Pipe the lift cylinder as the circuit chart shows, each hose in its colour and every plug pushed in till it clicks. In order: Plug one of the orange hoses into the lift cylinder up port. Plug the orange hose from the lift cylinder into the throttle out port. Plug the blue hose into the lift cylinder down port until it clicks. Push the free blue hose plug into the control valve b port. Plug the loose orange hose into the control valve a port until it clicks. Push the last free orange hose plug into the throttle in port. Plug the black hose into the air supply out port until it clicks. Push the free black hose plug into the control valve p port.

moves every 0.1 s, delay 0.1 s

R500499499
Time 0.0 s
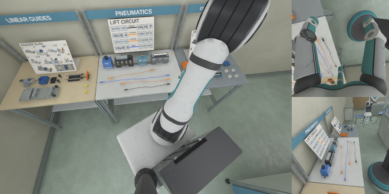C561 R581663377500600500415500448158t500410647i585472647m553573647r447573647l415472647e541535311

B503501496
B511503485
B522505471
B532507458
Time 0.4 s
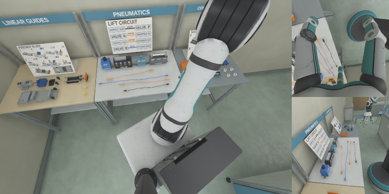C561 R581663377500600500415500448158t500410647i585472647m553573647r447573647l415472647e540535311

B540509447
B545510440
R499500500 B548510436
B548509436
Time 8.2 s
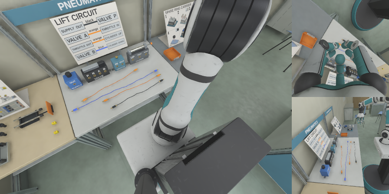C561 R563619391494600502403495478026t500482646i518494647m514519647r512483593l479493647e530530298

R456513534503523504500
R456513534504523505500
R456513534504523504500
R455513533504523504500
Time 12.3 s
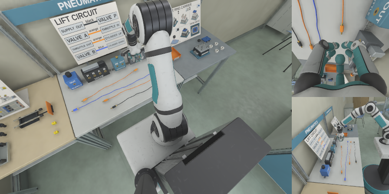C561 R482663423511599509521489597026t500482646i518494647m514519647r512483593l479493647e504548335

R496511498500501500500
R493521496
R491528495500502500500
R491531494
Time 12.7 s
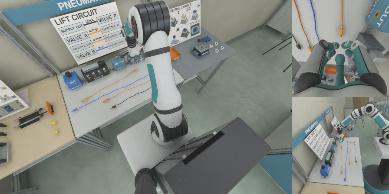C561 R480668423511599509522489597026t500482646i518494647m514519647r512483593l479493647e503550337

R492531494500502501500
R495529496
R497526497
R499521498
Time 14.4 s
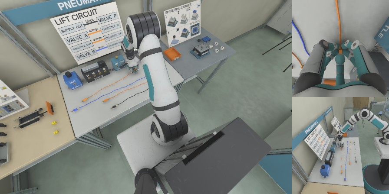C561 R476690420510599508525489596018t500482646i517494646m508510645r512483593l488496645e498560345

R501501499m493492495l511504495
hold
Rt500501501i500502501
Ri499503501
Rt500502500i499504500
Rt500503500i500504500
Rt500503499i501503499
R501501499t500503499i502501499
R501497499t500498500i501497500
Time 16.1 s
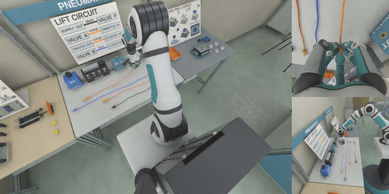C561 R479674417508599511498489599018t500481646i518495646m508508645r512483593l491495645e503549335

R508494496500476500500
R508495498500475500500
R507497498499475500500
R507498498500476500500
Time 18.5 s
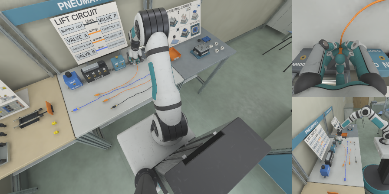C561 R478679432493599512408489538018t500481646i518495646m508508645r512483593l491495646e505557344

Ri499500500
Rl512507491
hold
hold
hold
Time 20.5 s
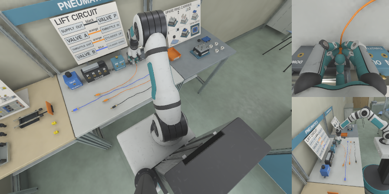C561 R475679435493599512408489538018t500481647i518494647m509507645r512483593l492494645e504560346

R498498504
R497498505t500502499
R497497505501500501500t500504498i498502499
R497497506t500506497i497503498r500501501
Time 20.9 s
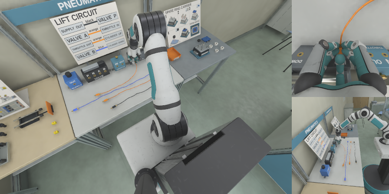C561 R475679436493599511408489538018t500481647i518493647m509506645r512482592l492493645e503561347

Rt500506497i496503498r500502503
Rt500507497i495503498r499504506
R498498503
R499498501
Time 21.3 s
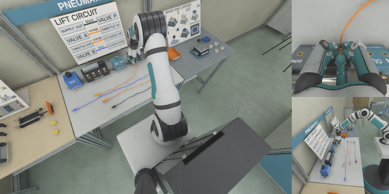C561 R475679436492599513408488538017t500483646i518495647m509507645r513483592l492494645e503561347

R499498500
R500498500
hold
Rt500496501i500497499r500497496
Rt500494501i500496499r500496494
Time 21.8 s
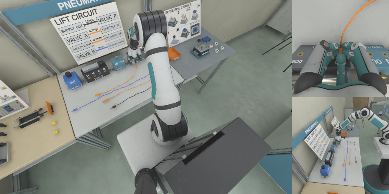C561 R475679436492599512408488538015t500484646i517496647m508508645r512485595l491495645e504560347

Rt500494502i500495500r500495493
R500499500t500497501m503505500l495499500
Rt500501500m503507500r500499499l493499500
Rt500503499i498499500r500502503l492500500
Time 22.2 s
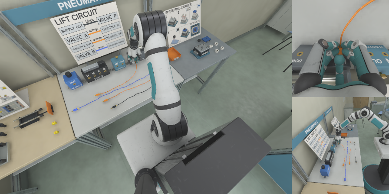C561 R475679436492599512408488538021t500478647i518493646m509507645r512480589l492494645e504560347

Ri498502500m504506500r500505507l492499500
Rt500502500i499503500r501507509l493498500
Ri499505500m502501500r501508508l497498500
Rt500501500r500507507
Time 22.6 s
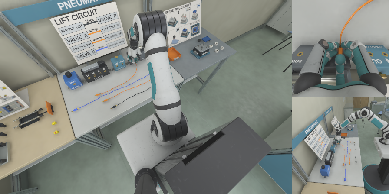C561 R475679436492599512408488538024t500481647i517493647m512514644r513483593l482493644e504560347

Ri500501500r499503505
Rr497498501
Ri500498499r497494496
Rr499493492
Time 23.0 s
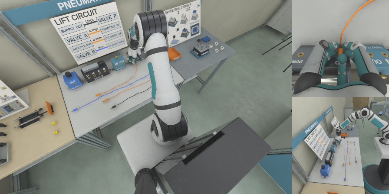C561 R475679435492599513408488538022t500482647i517496647m513514644r513487598l481491644e504560347

Rr499493491
Rr501495491
R501499499t500502499r502499496
R502499497t500503498i500501500r502503502
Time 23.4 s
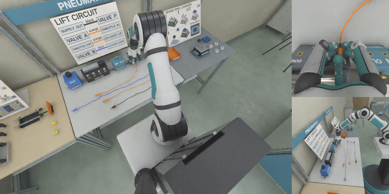C561 R475679436492599512408488538026t500481647i518494646m513514644r511479588l481491644e504560347

R503500495t500504498r501504506
R505501493499500500500t500502499r500504506
R506501492t500499501m499500501l501501501
R506501492t500497501
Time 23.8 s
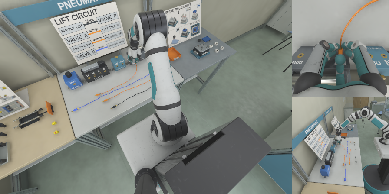C561 R476679434493599512408489538022t500485645i518495646m513514644r513482591l481491644e504559346

R504501494500500499500m498500501l501502501
R502500497m498500501l501502501
hold
hold
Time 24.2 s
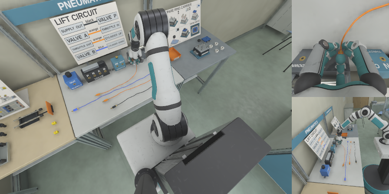C561 R478680432493599511408490538023t500482646i518495646m512515646r513483593l482493646e505558345

Rm495494500l507503500
hold
Rm494493499l508503499
Rm493491495l510504496
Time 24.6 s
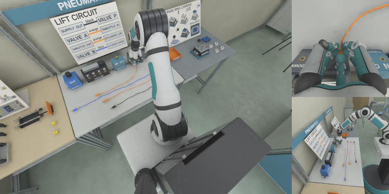C561 R478680432493599511408490538019t500482646i518495646m508510647r513483593l487496646e505558345

Rm492490494l511504495
Rm491489492l511504494
Rm491489491l512505493
Rm490489490l513506491
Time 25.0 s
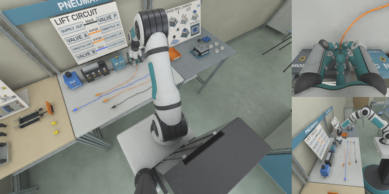C561 R478680432493599511408490538016t500482646i518495646m505506645r513483593l492497645e505558345

Rm489489490l513507490
Rm489490490
Rm488490490l513508490
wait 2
R500499500
R499498502
R498498504
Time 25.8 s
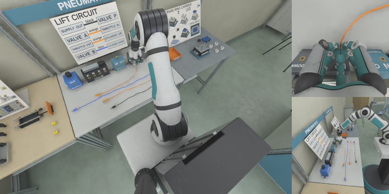C561 R478680432493599511408490538016t500482646i518495646m505506645r513483593l493497645e505558345

R496497507
R495497509501500501500
R494497510
R493497511t500501500i499500500m490498496l506509496
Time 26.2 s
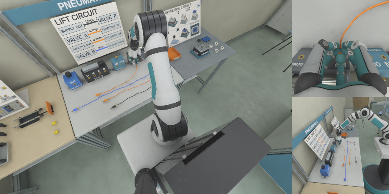C561 R476680434493599510408490538016t500481646i519494647m508502644r513483593l495493644e504560347

R493496512m485498494l508514494
R493496512m484496492r499500500
R494498509m483495491l509515492
Rm483495490r498501502l511515490
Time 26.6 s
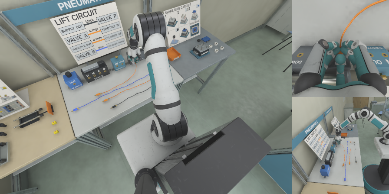C561 R475679436493599510408490538018t500479647i520493648m509500643r513483592l497491644e503561348

Rm483495490
R497498506
R499498503
R501498500m489502497r501500501l503512496
R502499498m486500495l506514493
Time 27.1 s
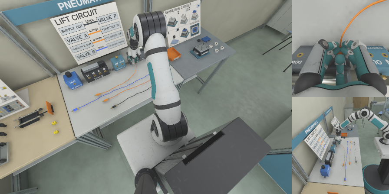C561 R475679436493599511408489538017t500479647i520493648m508500643r511483593l497491644e503561348

R502499498m484496492r502500499l508514491
Rm483495490r501500499l511515490
Rm483494490l511515490
Rr499500500
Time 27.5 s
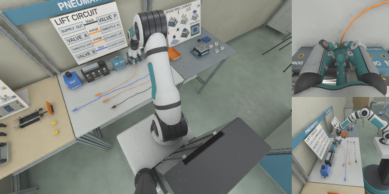C561 R476679434493599511408489538016t500481647i518494647m506503644r513483594l495495644e504560346

Rm496506499l495506499
Rm500509501l492502501
Rm501508501l492501501
Rm502507500l492500500
Rm503507500l493499500
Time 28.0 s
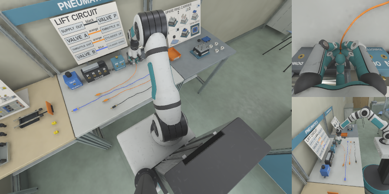C561 R476680434493599511408489538017t500482646i518494647m507507644r512483593l491496644e504560346

Rm503507500l494496500
Rm505505500l493495501
Rm506506502l493497502
Rm503504503l496499502
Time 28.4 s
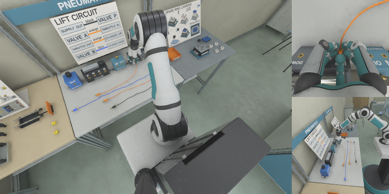C561 R476679434493599511408489538022t500482646i518494647m511514644r512483593l483493644e504560346

Rl498501502
Rm499501501
hold
Rm499500500
R500498499
R501495498
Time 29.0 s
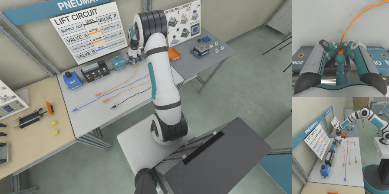C561 R476679434493599511408489538025t500482646i518494647m513518646r512483593l479493647e504560346

R502490497
R503483493
R503477486
R501475476500499500500
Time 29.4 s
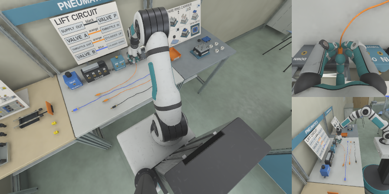C561 R477674432493599512408489538025t500482646i518494647m513518646r512483593l479493647e505557344

R498476466500497500500
R490481460500493500500
R482487458500488500500
R473495460500483500500
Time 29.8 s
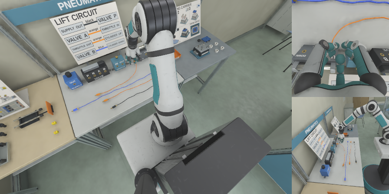C561 R473665417492599512405489530025t500482646i518494647m513518646r512483593l479493647e506546332

R466500462499479500500
R463502464499477500500
R461503466500477500500
R460504466500476501500
